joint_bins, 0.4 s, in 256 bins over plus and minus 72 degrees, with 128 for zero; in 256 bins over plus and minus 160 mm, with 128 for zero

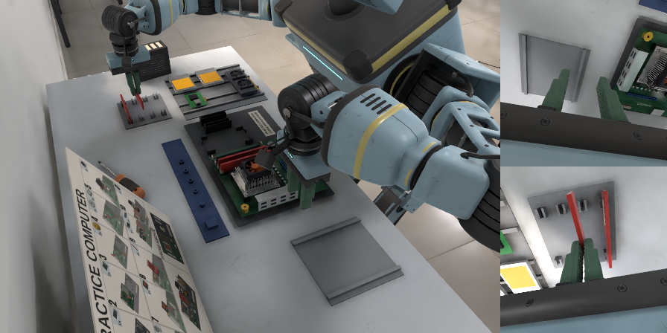R joints 114 58 -80 90 -94 94 -63, 552 -390 84, 0 0 -100, 100 6 0, 5. L joints 145 63 -99 135 107 -91 72, 360 254 162, 0 -1 -100, 1 -100 1, 39. Torso joints 355. Base. Camera 659 735 732, -29 -69 -66, -92 40 -2

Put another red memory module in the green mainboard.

127 129 129 140 129 129 123 10 128 128 128 128 128 128 128 90 128 128 128 128
